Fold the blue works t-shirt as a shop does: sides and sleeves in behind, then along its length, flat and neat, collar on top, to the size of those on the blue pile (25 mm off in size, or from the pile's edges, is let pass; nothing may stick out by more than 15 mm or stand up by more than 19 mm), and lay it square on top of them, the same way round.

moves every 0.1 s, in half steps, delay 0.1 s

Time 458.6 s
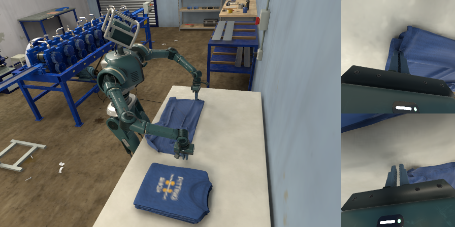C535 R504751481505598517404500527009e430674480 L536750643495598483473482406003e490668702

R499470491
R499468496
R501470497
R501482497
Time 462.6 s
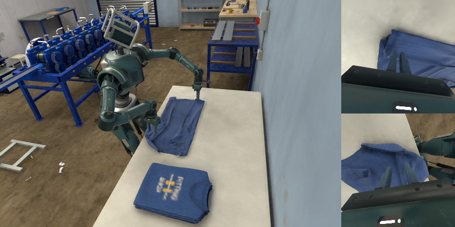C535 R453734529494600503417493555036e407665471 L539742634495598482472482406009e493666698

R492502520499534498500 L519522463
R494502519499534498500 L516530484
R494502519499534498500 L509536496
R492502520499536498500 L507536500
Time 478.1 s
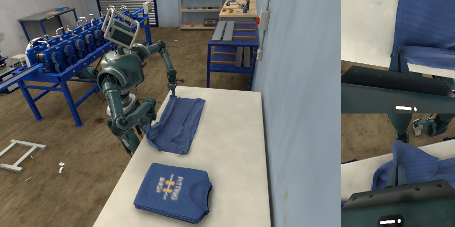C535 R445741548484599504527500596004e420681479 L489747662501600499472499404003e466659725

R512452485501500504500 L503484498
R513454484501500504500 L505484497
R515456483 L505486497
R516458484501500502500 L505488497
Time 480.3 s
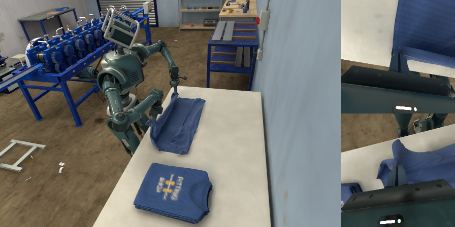C535 R458723538481598504526501596004e422671476 L494741660500600499472499404003e467659725

R538516484501500497500 L523502494
R538516484 L523504494
R538518484499500498500 L523504491
R538520484 L523504491
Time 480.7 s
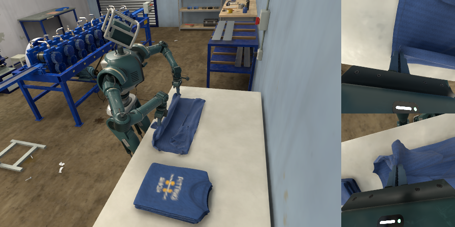C535 R466726535482598505526500596004e424673477 L500742658500600499472499404003e470660723

R538524484 L523506494
R538526484 L523510494
R535530484 L523512494
R533532485e514504507 L522512493
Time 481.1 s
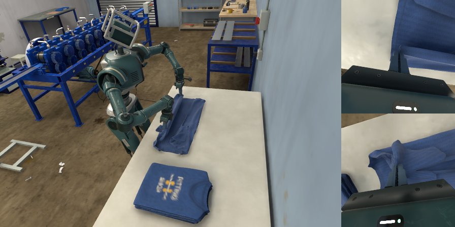C535 R474732531483598504526500596004e427674479 L505744657500600499472499404003e474661720

R530532487 L520512494
R528532488 L518512495
R527534489 L517512496
R525532490 L515512497
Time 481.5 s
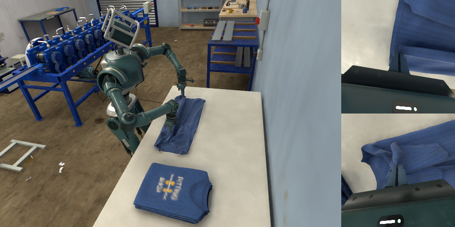C535 R481739529483598504526500596004e430676481 L509746655500600499472499404003e477663718

R519528492 L514510495
R514524493 L511510498
R509514496 L506506498e507496495
hold
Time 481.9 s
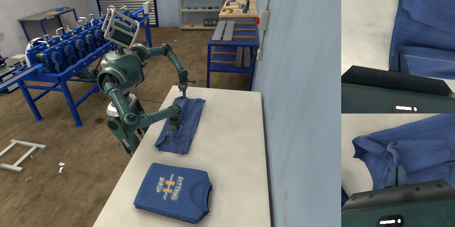C535 R485745527483598504526501596004e432679483 L512749655500600499472499404003e479664716

hold
hold
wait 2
R500508500500500500518
R500514500
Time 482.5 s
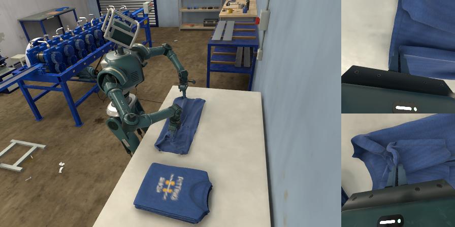C535 R485745527483598504526501596004e433679483 L512749655500600499472499404003e479664715

R500510500
R500500500500500500505
R497486499499496498500
R497472499499490498500
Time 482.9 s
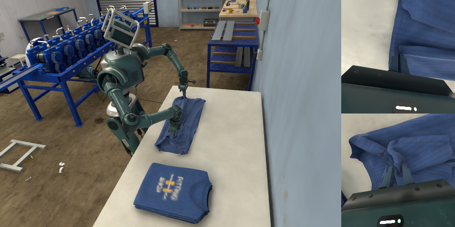C535 R485747527483598504526500597023e433679484 L512749655500600499472499404003e479664715

R497464499501486497500
R496462498499484496500
R493464497499480496500
R492470496499478496504
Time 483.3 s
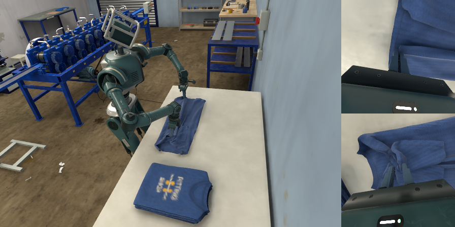C535 R484740527485599502517501599023e432676482 L512749655500600499472499404003e479664715

R489476495501474497500
R487478492501472497500
R487480487499470496500
R485482486501468494505
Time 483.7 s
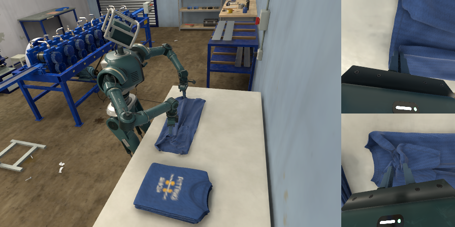C535 R482734525488599499498500600027e429673480 L512749655500600499472499404003e479664715

R480484482501466494500
R479486480501466494500
R480488477502466496500
R479488476502466496505
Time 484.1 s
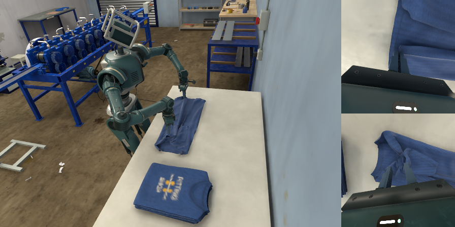C535 R478730522493600497472501596032e423670476 L512749655500600499472499404003e479664715

R478490474502464496500
R476494472502464496500
R478496474502468496500
R479496476504470495503
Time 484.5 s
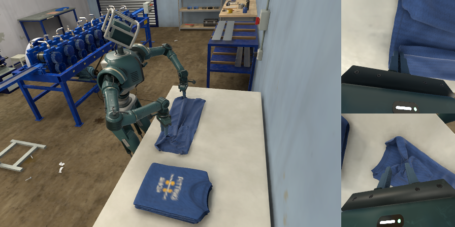C535 R473728516497600497447500585037e414666473 L512749655500600499472499404003e479664715

R480498477503474498500
R484500480502478499500
R490500490502486499500
hold
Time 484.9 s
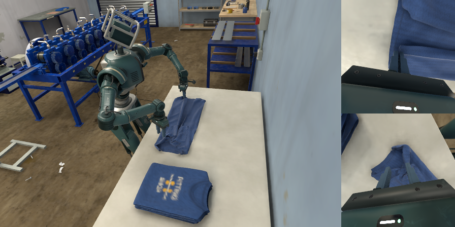C535 R469727511500600499431501573040e406663471 L512749655500600499472499404003e479664715

R500500500
hold
R501500502
R502500513500494500500
R504502524500486500500
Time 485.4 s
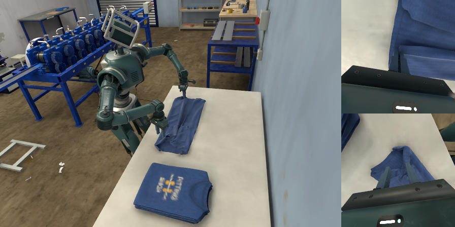C535 R469727510500600500430500571040e405663471 L512749655500600499472499404003e479664715

R505506533500480500500
R506508537500478500500
R506512537500478500500
R507516539500476500500e532510507
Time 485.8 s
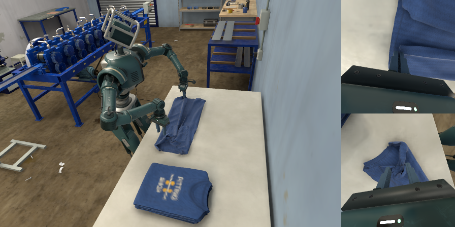C535 R470728517500600500421500561040e410665472 L512749655500600499472499404003e479664715

R507522539500476500500
R506524537500476500500
R504528534500478500500
R504530531500478500500
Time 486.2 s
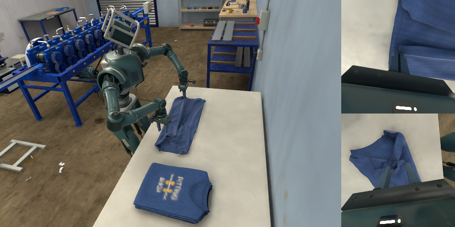C535 R471733525500600499411500545040e417668474 L512749655500600499472499404003e479663715

R505534528500478500500
R502538525500480500500
R502544518500486500500
R501548509500492500500
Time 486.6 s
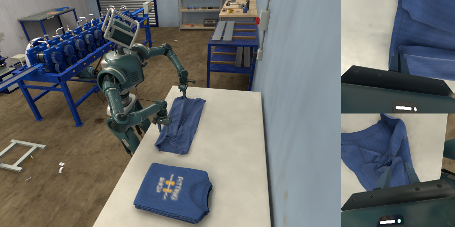C535 R472741532500600499405500530040e422673477 L512749655500600499472499404003e479664715

R499550503
R500544500
R498526501
R500508500
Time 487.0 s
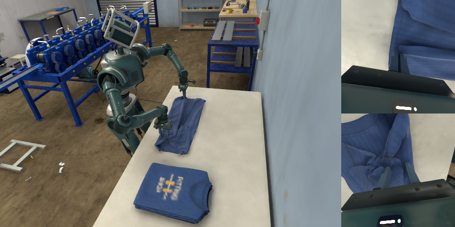C535 R472751533500600499404500527040e423678479 L512749655500600499472499404003e479663715

hold
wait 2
R498500501500500500490
R497502502500500500490
R494502502500500500490
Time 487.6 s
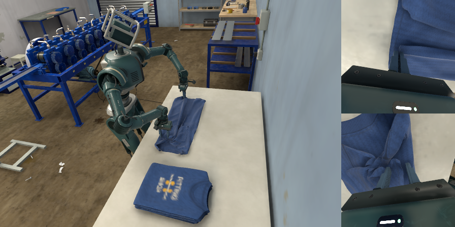C535 R472752533500600499404500527038e423678479 L512749655500600499472499404003e479663715

R494500502500500500490
R496500501
R496500501500500500490
R496500501500500500490
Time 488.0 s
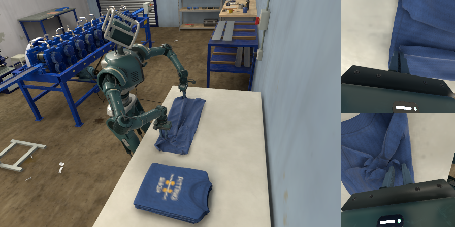C535 R471752534500600499404500527020e423678479 L512749655500600499472499404003e479663715

R496500501500500500496
R496500501
R495500503500500500495
R495500503
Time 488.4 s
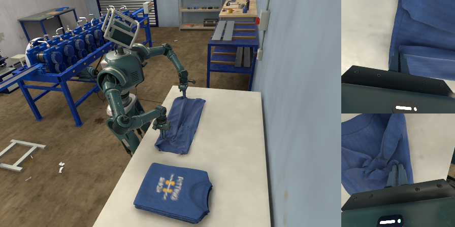C535 R470752534500600499404500527005e422678479 L512749655500600499472499404003e479663715

R496500501
R497500499
hold
hold
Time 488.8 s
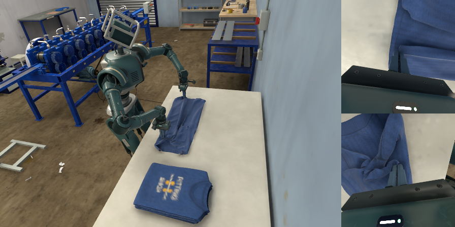C535 R469752534500600499404500527002e422678479 L512749655500600499472499404003e479663715

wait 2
R500486500501500502500
R500470500502500503500 L498498501
R500458500502500506500 L497496502
R499454498502500506500 L497496502
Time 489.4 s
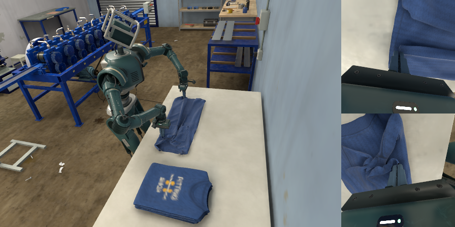C535 R469748534498600500404498527002e422677478 L511748655500600499472499404003e479663715

R499450498502500506500 L496496501
R499448498503500508500 L494494502
R500446500501500509500 L492494503
R500446500501500509500 L492494503
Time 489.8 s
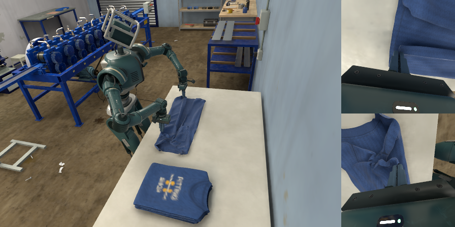C535 R469737534493600502404493527002e422673477 L510747655500600499472499404003e478663716

R500446500504500509500 L491492504
R500446500504500509500e513472498 L489490502
R498448501502500511500e513476498 L488490503
R496450501502500511500 L486490505
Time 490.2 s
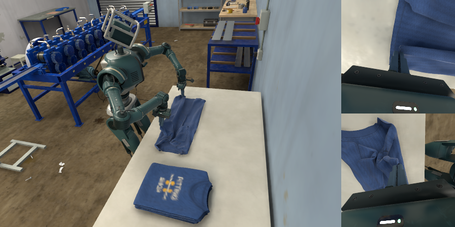C535 R468724534487599503405486527002e425668476 L508745656500600499472499404003e477662718

R492452503502500511500 L486490505
R488456503502500511500 L483488504
R485460506502500511500 L483488504
R482462505502500511500 L482488505
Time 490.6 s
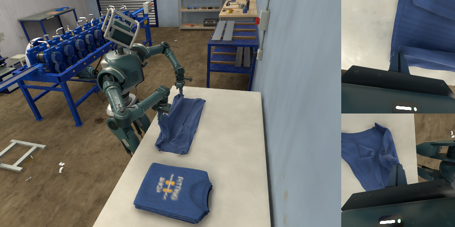C535 R466714534479598505406478526002e427665476 L504743657500600499472499404003e475661719

R483466504502500511500 L483488504
R483472504504500509500 L483488504
R486476505503500508500 L485490503
R488480503502500506500 L487492502
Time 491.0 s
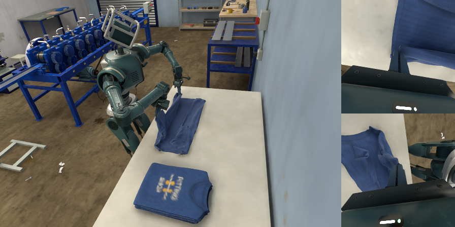C535 R463707535472596508408471526002e427662476 L501740658501600499472499404003e472659722

R494488502 L494494502
L498498501
hold
hold
hold
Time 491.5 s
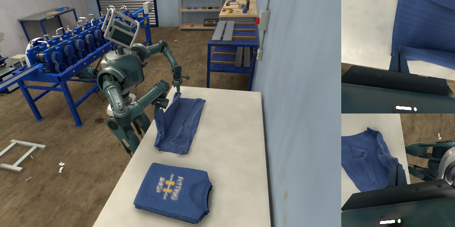C535 R462705536471595508408469526002e427662476 L500739658500600499472499404003e471659722

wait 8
R497490502499500503500 L498498501
R496482505501500504500
R495476506501500504500e507484500 L498496501
R493474507501500504500e507478500 L496496501
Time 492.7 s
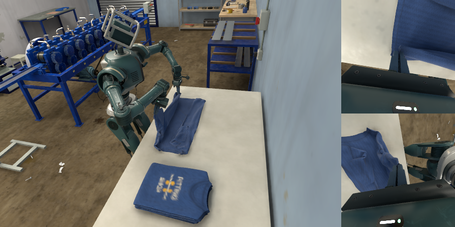C535 R461703536469595508409468526002e428661476 L499739658500600499472499404003e471659723

R490474507502500506500e503478498 L494496502
R488476508503500508500e504482499 L494498502
R486480507503500508500 L494498502
R484484508503500508500 L494498502
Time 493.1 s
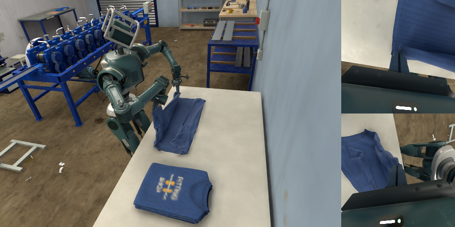C535 R459698538465593509410464525002e429656476 L498739658500600499472499404003e470659723

R483490507503500508500 L494498502
R480496506501500509500 L492500503
R477502506501500509500 L492500503
R474504508502500511500 L492500503
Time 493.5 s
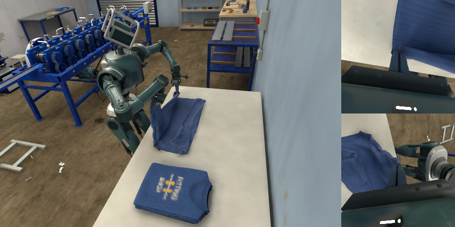C535 R455695539460591511413458525002e429656476 L497738659500600499472499404003e469658724

R473508506504500509500 L492500503
R473512506503500508500 L492502503
R474514508503500508500 L492502503
R474514508501500509500 L494502502
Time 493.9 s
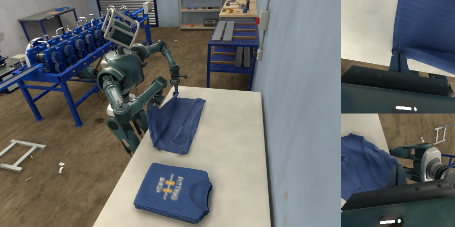C535 R449697541454588513415452524002e428658476 L495738659500600499472499404003e468658724

R477514506503500508500 L494502502
R482514505502500506500 L494502502
R488508503
hold
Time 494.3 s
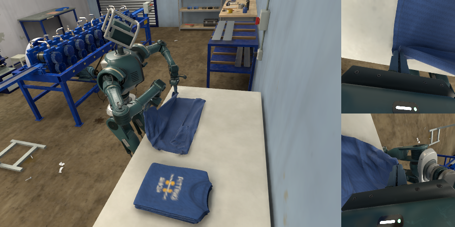C535 R444700542449585514418447523002e426660475 L494739659501600499472499404003e467658725

R500500500
hold
hold
hold
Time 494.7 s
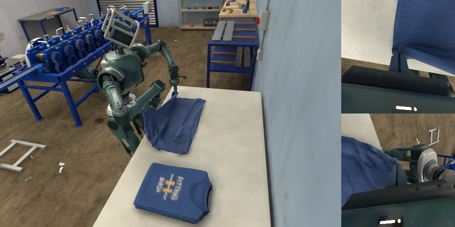C535 R444701543449585514418447523002e426660475 L494739659500600499472499404003e467658725

hold
hold
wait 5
R497514499 L496502501
R493526500 L494506502
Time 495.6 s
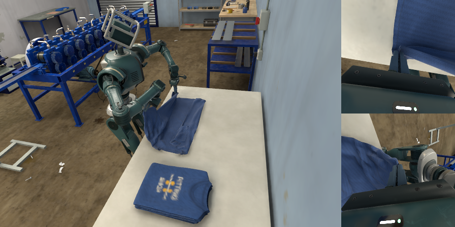C535 R444701543449585514418447523002e426660475 L494739659500600499472499404003e467658725

R491532501 L492508503
R493534500 L492508503
R497532499 L494508502
R499528498 L498508501
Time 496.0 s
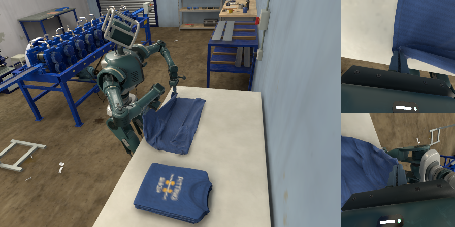C535 R442707543449585514418447523002e425663475 L492740660500600499472499404003e466658725

R505522497
R513516494501500497500 L504502499
R528510491498500494500 L509500499
R541508486497500492500e511494502 L512500497
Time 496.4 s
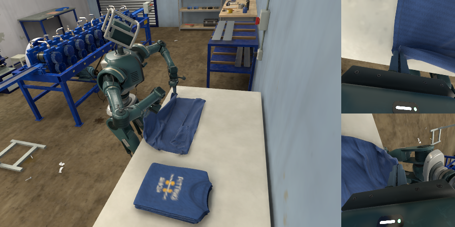C535 R443712542449585514418448523002e424665475 L492741660500600499472499404003e466659725

R554506483498500489500e515492504 L517500496
R560508481497500488500e519494506 L519500496
R560510481497500488500 L519500496
R558512482498500489500 L518500495
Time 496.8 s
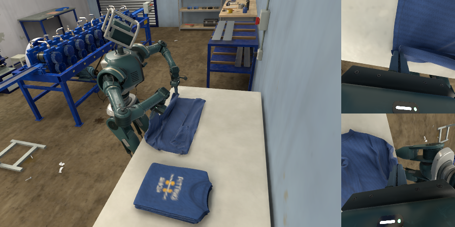C535 R454714538456589512414454524002e428663476 L495741659500600499472499404003e468659724

R558518482497500492500 L518502495
R558524482497500492500 L518504495
R555530485497498492500 L519506496
R554534483497500492500 L517508496
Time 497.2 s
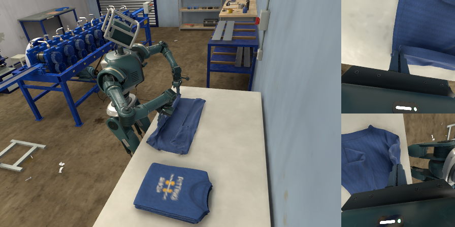C535 R467718534461592510412460525002e432665479 L499742658500600499472499404003e471660722

R554536483499500491500 L517510496
R552536484 L517508496
R547536487498500497500 L517508496
R543536488 L514508495
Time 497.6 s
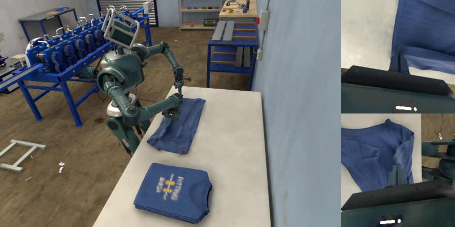C535 R479726531466594509410465525002e437667482 L503744657500600499472499404003e473661721

R540534487 L512510497
R537532490 L512510497
R533532492 L512510497
R530534491 L512508497
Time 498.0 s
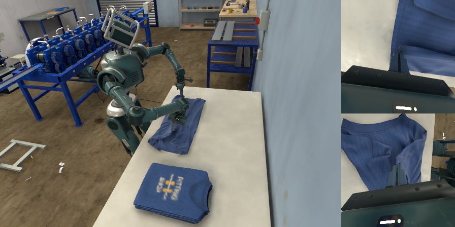C535 R488733528466594508410465525002e442670486 L506746657500600499472499404003e475662719

R528532491 L511508498
R526530492 L508510497
R523528494 L508510497e508498494
R519526496 L508508497
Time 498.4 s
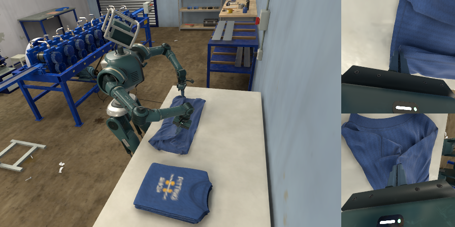C535 R494740526466594508410465525002e446673490 L508748656500600499472499404003e477663717

R517524496502500499500 L506506498
R512520497 L504508499
R506512498
R503504498499500498500
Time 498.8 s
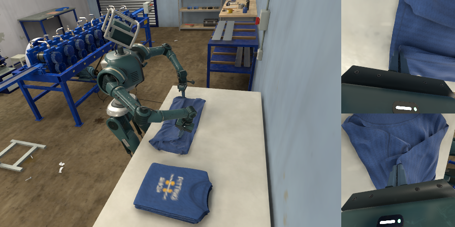C535 R498746526466594509410465525002e449675493 L510750655500600499472499404003e478664716

hold
hold
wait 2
R504494499
R509490499 L503500501
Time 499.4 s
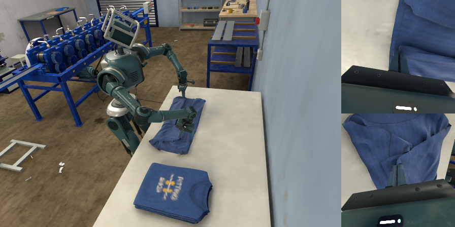C535 R498746525467594509409466525002e449675494 L510750655500600499472499404003e478664716

R512488497
R512488497 L504500499
R513488498 L504500499
R515492497 L504502499
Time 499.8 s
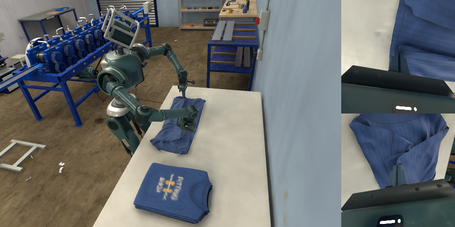C535 R501744525467594509409466525002e450674494 L511750655500600499472499404003e478664716

R517496496 L504502499
R517498496
R516502499 L504500499
R514506500
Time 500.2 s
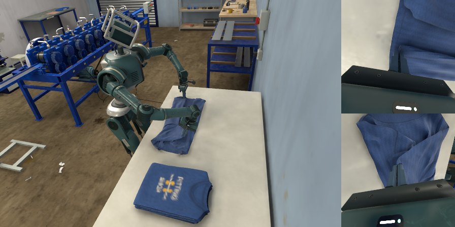C535 R504743524467594509410466525002e452674496 L511750655500600499472499404003e479664716

R514510500 L504500499
R514514503 L503502501
R512514504 L503502501
R509512503 L503500501
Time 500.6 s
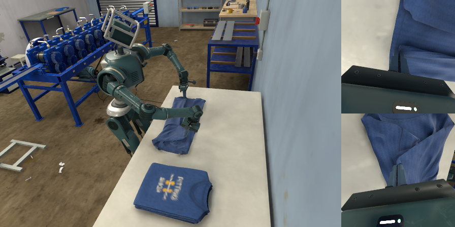C535 R507745524467594509410466525002e455674500 L512750655500600499472499404003e479664715

hold
hold
R500500500
hold
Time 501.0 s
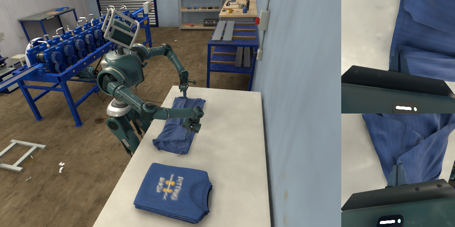C535 R508746525467594508409466525002e456675501 L513750655500600499472499404003e479664715

hold
R495486503501500497500
R490472507498500494500
R487464506497500492500
R483464507497500492500
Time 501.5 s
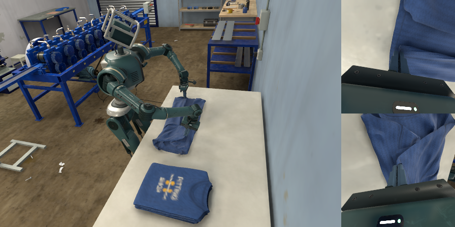C535 R507742526470595508408469525002e454674499 L513750655500600499472499404003e479664715

R478468510498500489500
R475474512497500488500
R470480513497500485500
R464484515496500483500
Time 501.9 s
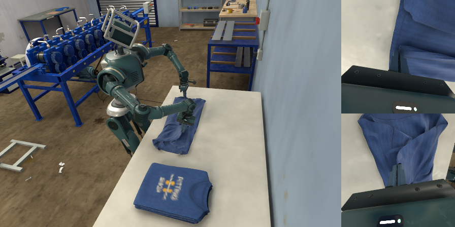C535 R502736528479598505406478526002e449671491 L513750655500600499472499404003e479664715

R456488518495500482500
R455490519494500480500
R455494519494500480500
R453498520495500482500
